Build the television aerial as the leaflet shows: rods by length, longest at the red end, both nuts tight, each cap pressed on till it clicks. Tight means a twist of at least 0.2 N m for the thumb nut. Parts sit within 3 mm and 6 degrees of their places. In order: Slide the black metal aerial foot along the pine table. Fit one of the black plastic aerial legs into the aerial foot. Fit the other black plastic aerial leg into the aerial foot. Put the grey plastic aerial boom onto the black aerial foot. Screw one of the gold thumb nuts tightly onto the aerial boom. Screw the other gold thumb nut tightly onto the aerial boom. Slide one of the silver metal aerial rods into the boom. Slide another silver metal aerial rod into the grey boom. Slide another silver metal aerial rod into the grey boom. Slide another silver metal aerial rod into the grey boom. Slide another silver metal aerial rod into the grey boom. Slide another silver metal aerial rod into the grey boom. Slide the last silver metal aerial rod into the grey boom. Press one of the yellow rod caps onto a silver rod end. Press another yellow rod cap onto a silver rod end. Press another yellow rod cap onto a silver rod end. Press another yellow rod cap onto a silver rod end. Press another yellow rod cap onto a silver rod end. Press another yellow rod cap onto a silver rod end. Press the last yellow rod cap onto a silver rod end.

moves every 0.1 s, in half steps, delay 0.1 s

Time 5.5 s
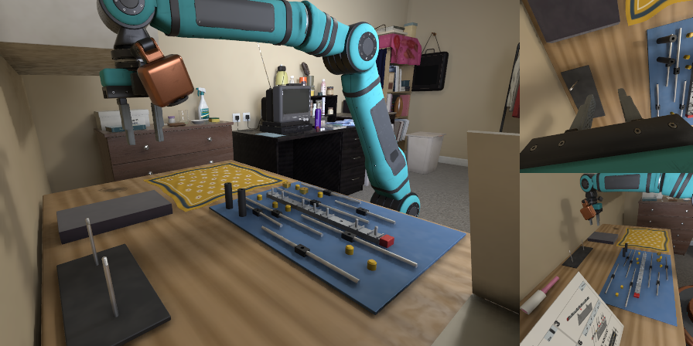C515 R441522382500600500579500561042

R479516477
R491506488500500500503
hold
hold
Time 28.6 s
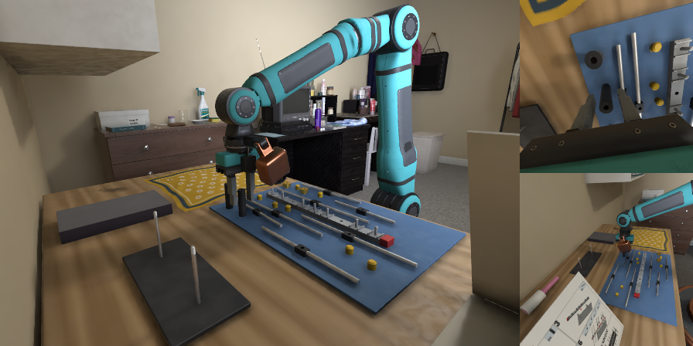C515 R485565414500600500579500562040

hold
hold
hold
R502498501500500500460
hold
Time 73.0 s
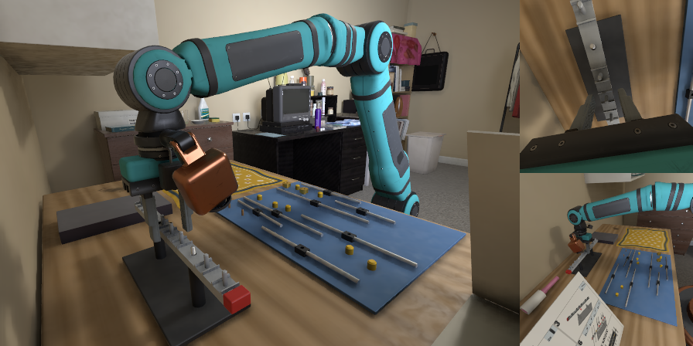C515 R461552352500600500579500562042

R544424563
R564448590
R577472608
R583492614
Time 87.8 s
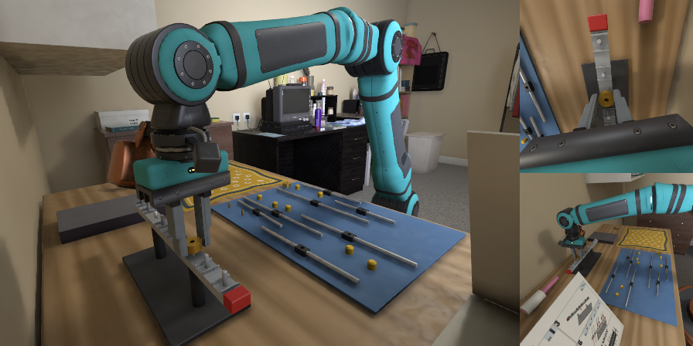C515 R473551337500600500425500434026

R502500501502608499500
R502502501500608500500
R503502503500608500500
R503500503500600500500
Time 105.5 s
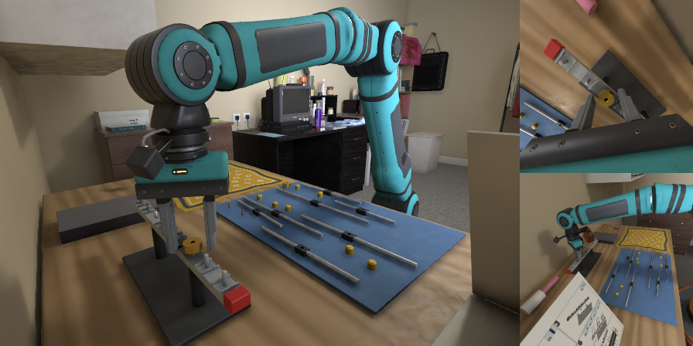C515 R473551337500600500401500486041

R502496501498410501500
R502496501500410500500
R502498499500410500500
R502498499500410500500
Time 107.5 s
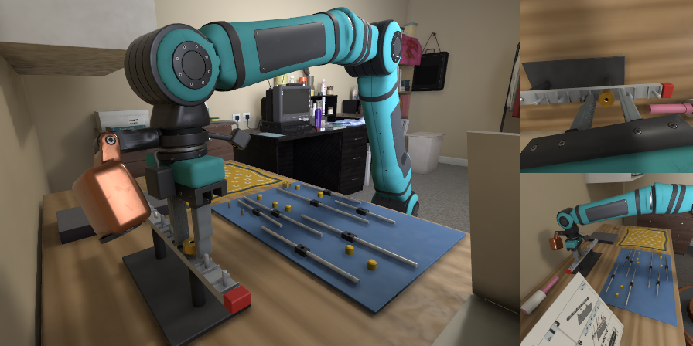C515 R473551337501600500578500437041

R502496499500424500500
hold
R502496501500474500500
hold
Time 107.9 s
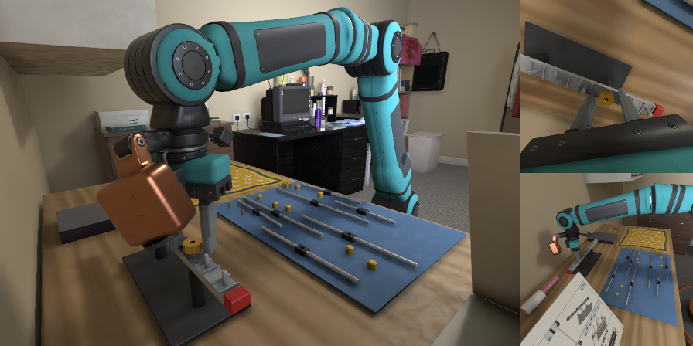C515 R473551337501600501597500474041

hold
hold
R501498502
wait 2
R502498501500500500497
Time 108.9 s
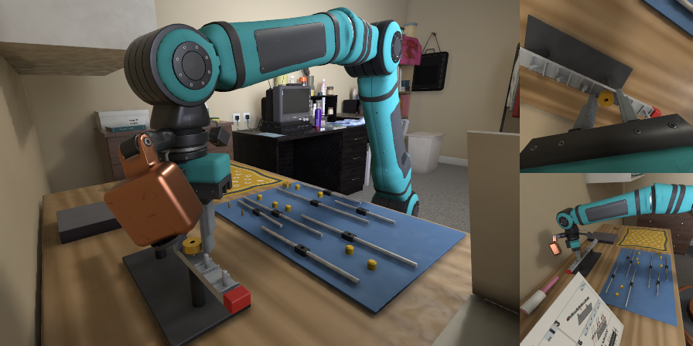C515 R474551337501600501598500478035

hold
R502498499500500500497
R502498501
R502498501500500500497
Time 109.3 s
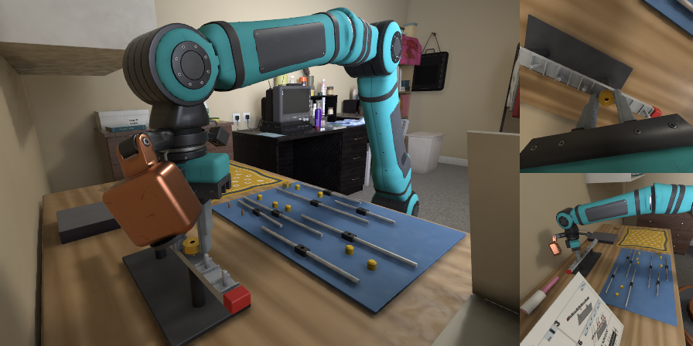C515 R473551337501600501598499478029

hold
R502496501500500500497
hold
R502496501500500500497
hold
R502496501500500500497
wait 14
R501496502500518500500
R501496502500550500500
R501496502500582500500
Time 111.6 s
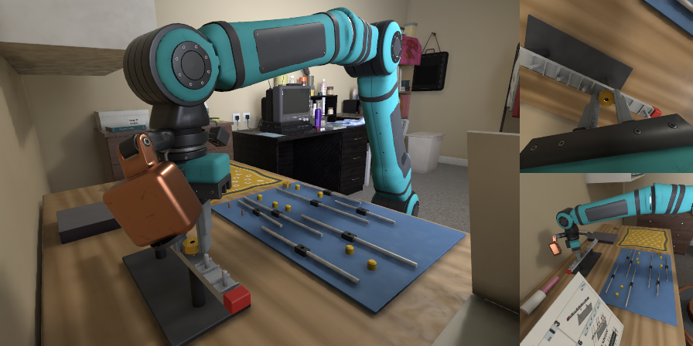C515 R473551337501600501597499477026

R501496502500602500500
R502496499500612500500
R502496499500614500500
R502496499500616500500
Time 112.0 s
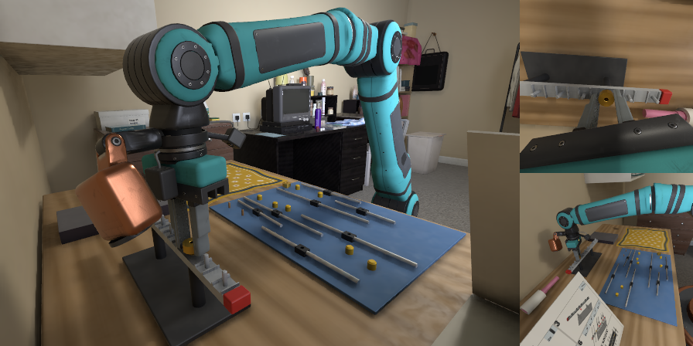C515 R473551337501600500578499437026

R502498499500614500500
R502498499500616500500
R502498499500614500500
R502498501500616500500
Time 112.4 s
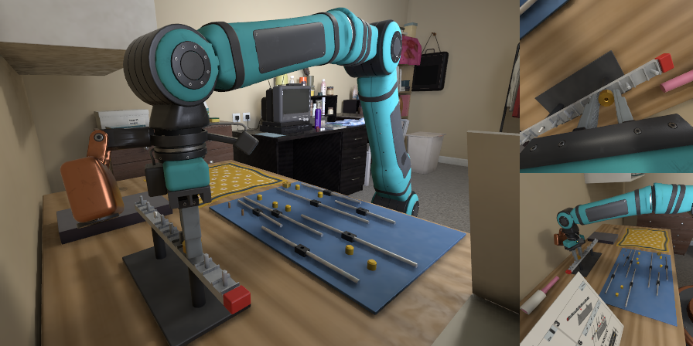C515 R473551337501600500529499404026

R501498502500616500500
R501498502500616500500
R502496501500616500500
R502496501500614500500
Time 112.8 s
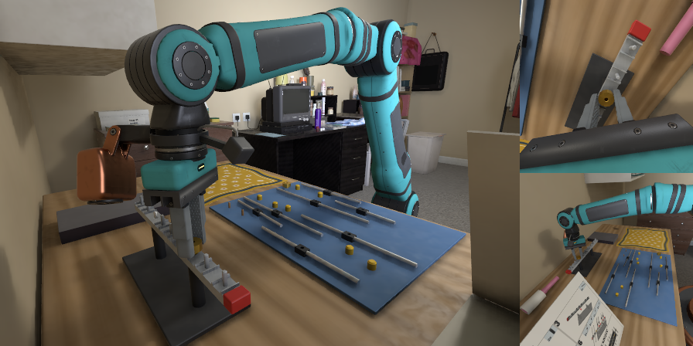C515 R473551337501600499469499405026

R502496499502614499500
R502496499502614499500
R502496501502616499500
R502498501500616500500
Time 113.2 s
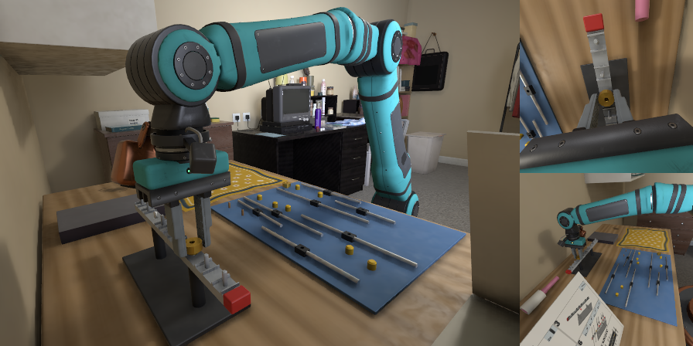C515 R473551337500600499421500438026

R502498501500616500500
R502498501500616500500
R502498501502598499500
R502496501500566500500
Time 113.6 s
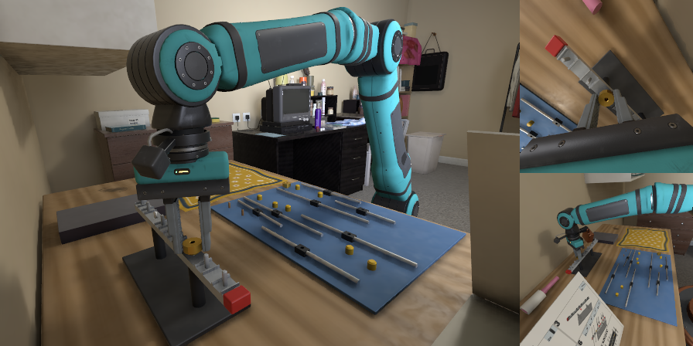C515 R473551337500600499400500494026

hold
hold
hold
hold
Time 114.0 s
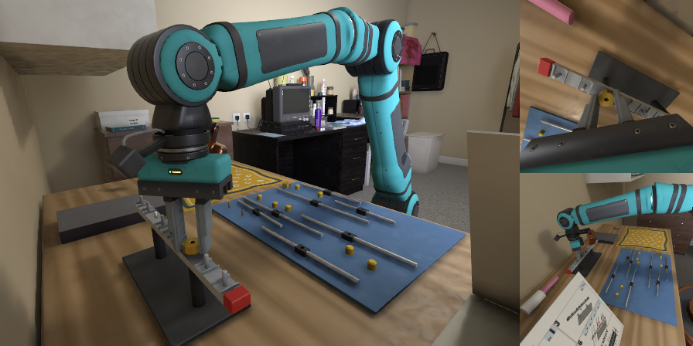C515 R473551337499600499402500522026

hold
R502496501500500500515
hold
hold
hold
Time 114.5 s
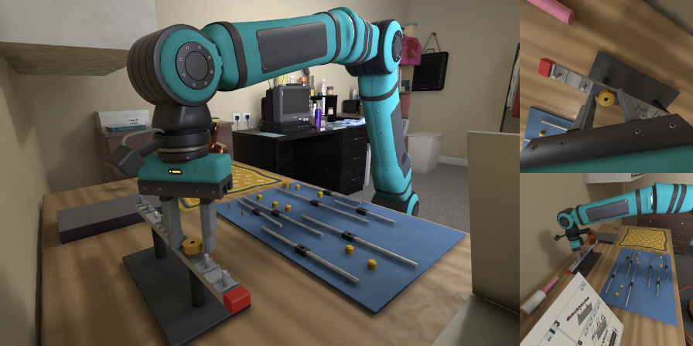C515 R473551337500600499403500522041

hold
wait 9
R500498500500486500500
R500498500500462500500
R500498500500436500500
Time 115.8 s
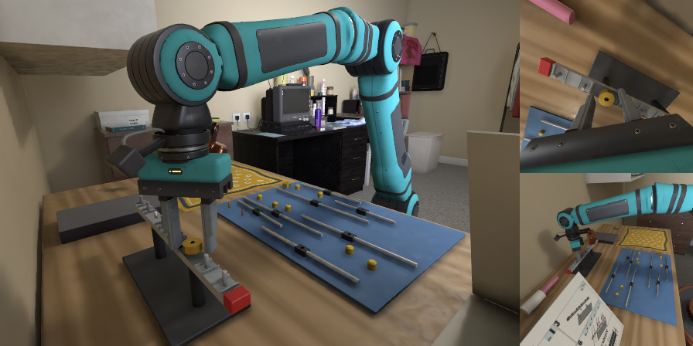C515 R473551337500600499402500520041

R502498501500420500500
R502498501500414500500
R502498501498412501500
R502498501498412501500
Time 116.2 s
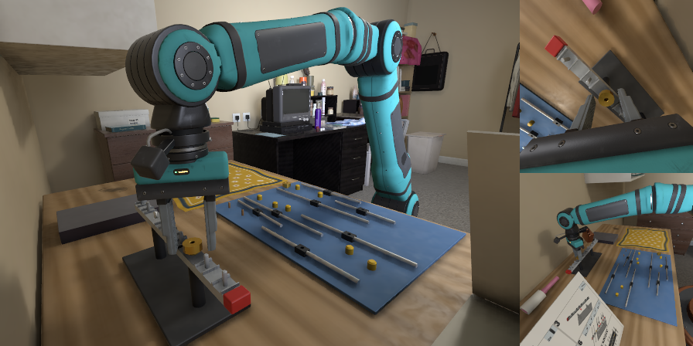C515 R473551337500600499402500481041

R502496501498410501500
R502496501500410500500
R502496501500410500500
R502498499500410500500
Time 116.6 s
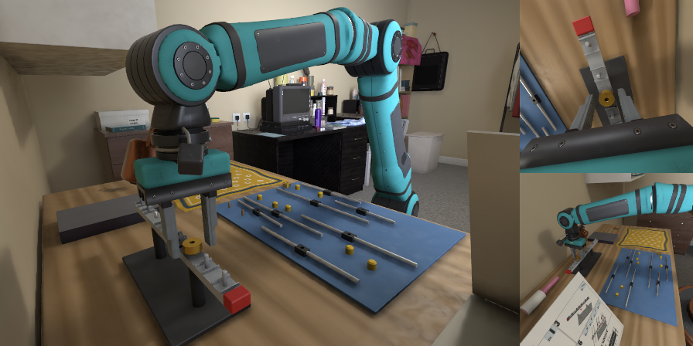C515 R473551337501600499421500439041

R502498499498412501500
R502498501498412501500
R502496501498412501500
R501496502501410502500
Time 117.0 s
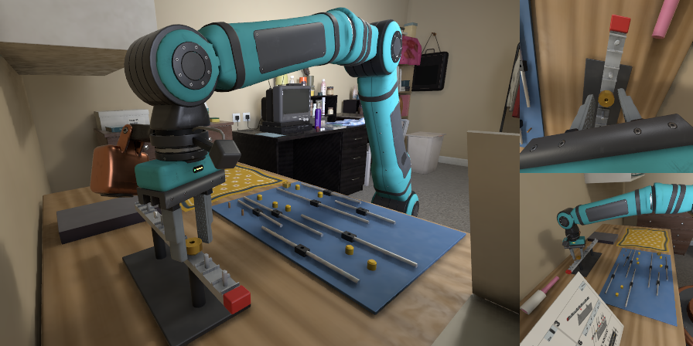C515 R473551336501600499457500410041

R501496502501410502500
R501498502500410500500
R502498501500410500500
R502498501498410501500
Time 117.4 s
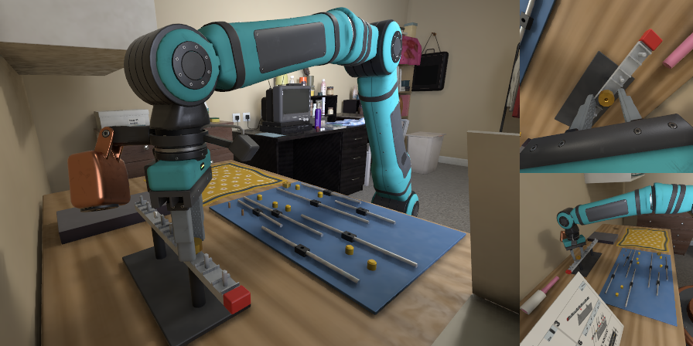C515 R473551337501600500502500400041

R502498501498410501500
R502496501498412501500
R501496502500412500500
R501496502500412500500
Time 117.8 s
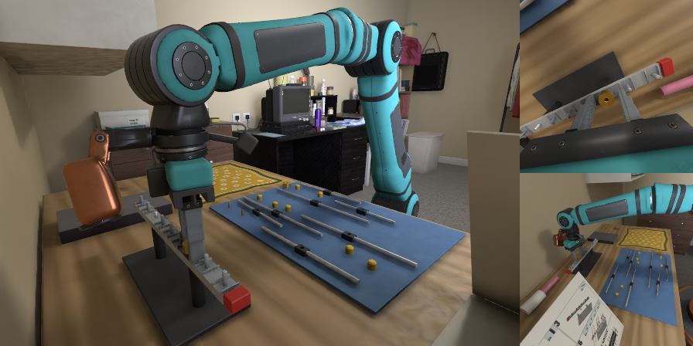C515 R473551337501600500547499412041

R501498502500410500500
R502498499500410500500
R502498499500410500500
R502498499500410500500
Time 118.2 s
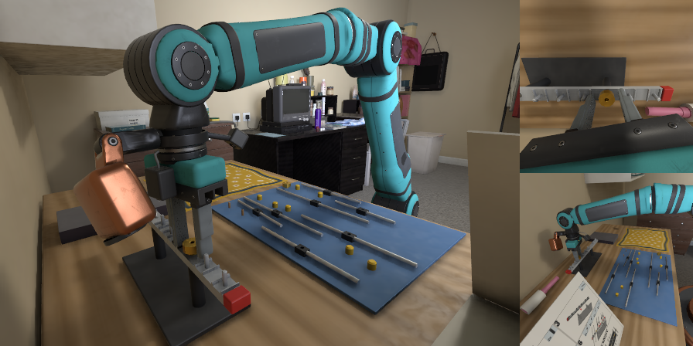C515 R473551337501600500581499442041

R502496501500424500500
R502496501
R502496501500474500500
hold
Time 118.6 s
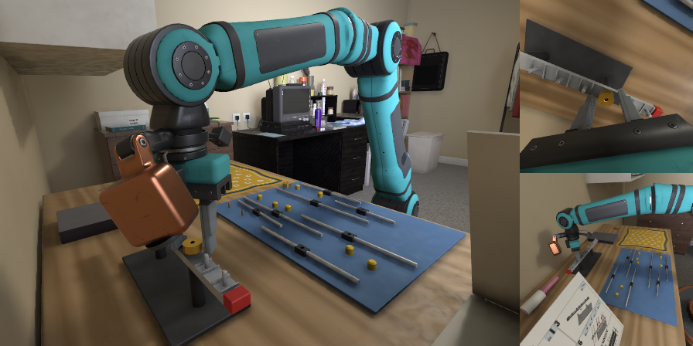C515 R474551337501600501597500475041

hold
hold
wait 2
R502498501500500500497
hold
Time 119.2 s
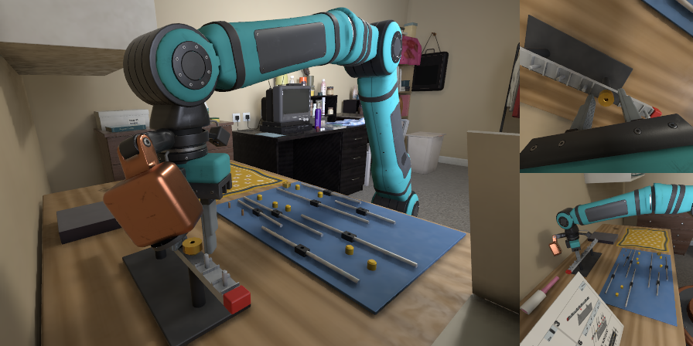C515 R474551337501600501598499478041

R502498501500500500497
hold
R500496500500500500497
hold
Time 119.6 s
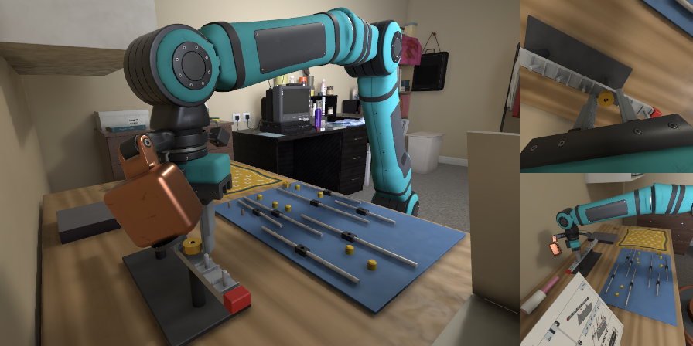C515 R474551337501600501598499478032

R500498500500500500497
R502498501
R502498501500500500497
hold
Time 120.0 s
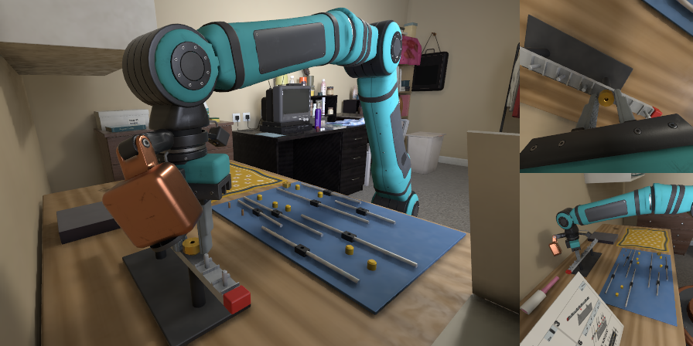C515 R473551337501600501598499478027

R502496501500500500497
hold
R502496501500500500497
hold
R502496501500500500497
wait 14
R501496502500518500500
R501496502500550500500
R501496502500582500500
R500496500500602500500
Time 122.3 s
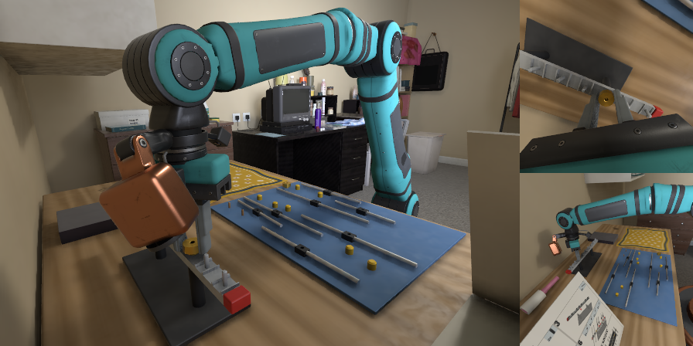C515 R473551337501600501596499471026

R502496499500612500500
R502496499500614500500
R502496499500616500500
R501496502500616500500
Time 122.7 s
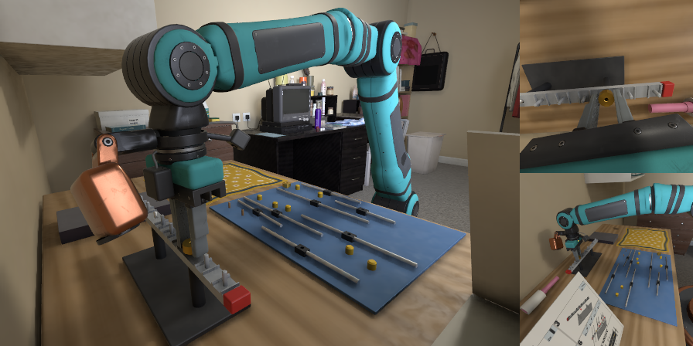C515 R473551337502600500567499426026

R501496502500616500500
R501496502501614502500
R501496502501614502500
R502496501501614502500
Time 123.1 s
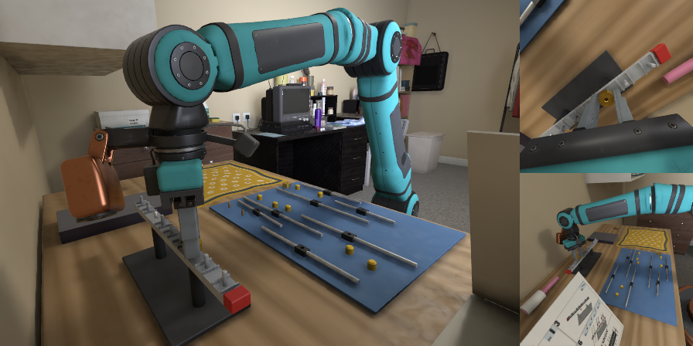C515 R473551337502600499514499401026

R502496501500616500500
R502496501500616500500
R502496501500616500500
R502496499500616500500
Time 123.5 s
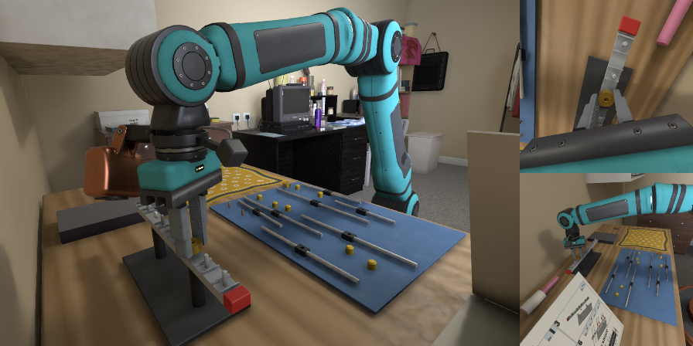C515 R473551337501600499456499410026

R502496499500616500500
R502496499500616500500
R502496499502614499500
R501496502502614499500
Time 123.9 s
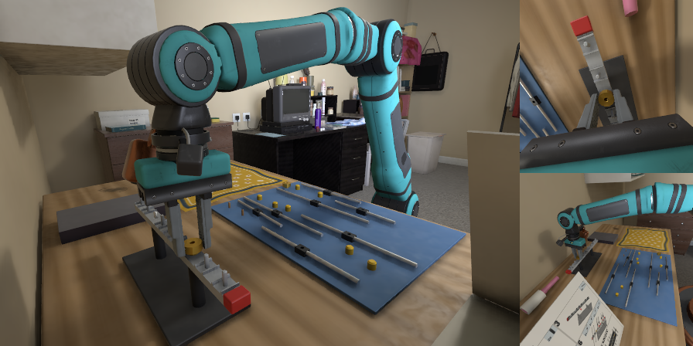C515 R473551337500600499413499451026

R501496502500614500500
R502496501500598500500
R502496501500566500500
hold
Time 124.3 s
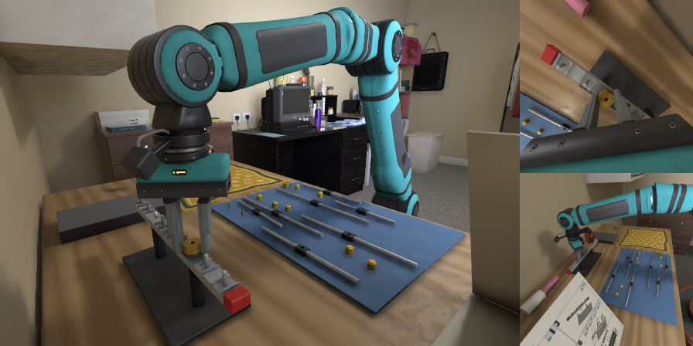C515 R473551337499600499400499507026

hold
hold
hold
hold
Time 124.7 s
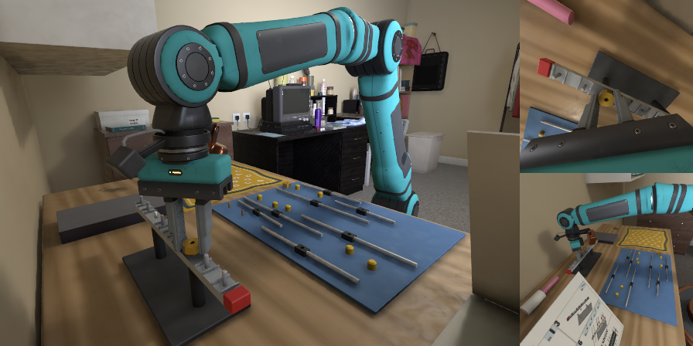C515 R473551337499600499402499522026

R502498501500500500515
hold
hold
hold
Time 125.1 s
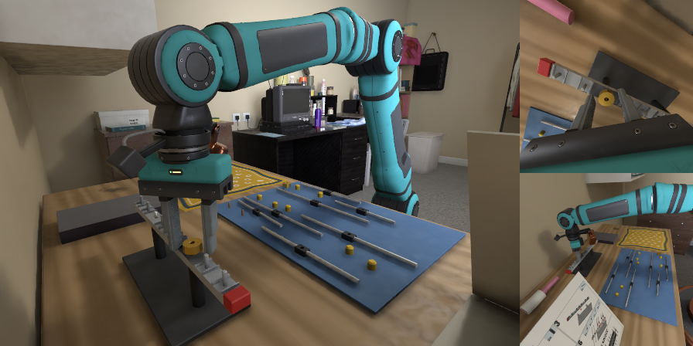C515 R473551337499600499402499522041

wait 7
R500496500500486500500
R500496500500462500500
R500496500500436500500
R502498501500420500500
